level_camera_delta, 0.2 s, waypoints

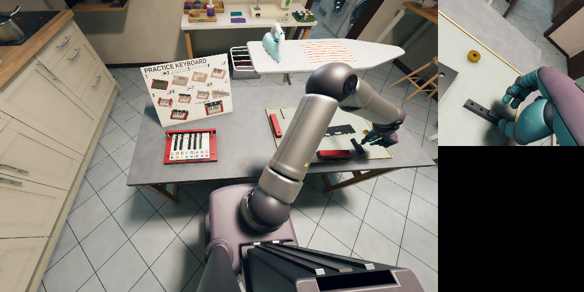R 704 590 360, 4 100 0, 100 -4 6, 23, tips 15 28 125, 24 66 126, 6 66 125, -10 40 66, -21 39 60. Base. Head -4 60. Camera 667, 0 87 50, 100 0 0

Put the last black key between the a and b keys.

R500527497501500500499t500500500m500499500r500500500l500500500 B500500500
